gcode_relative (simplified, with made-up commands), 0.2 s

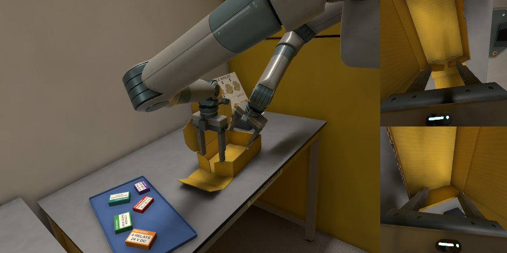R 595 -105 59, 54 -11 -83, 84 9 53, 96. L 539 122 83, 2 0 -100, -99 -12 -2, 81. Base. Camera -135 725 584, 74 -56 -38, -64 -76 -12

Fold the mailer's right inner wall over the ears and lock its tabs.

T1 G91 G1 X0.1 Y-2.2 Z-6.0 A0.0 B0.2 C0.8 S94.7
T2 G91 G1 X-0.2 Y0.4 Z0.1 A0.0 B0.0 C0.0 S83.1
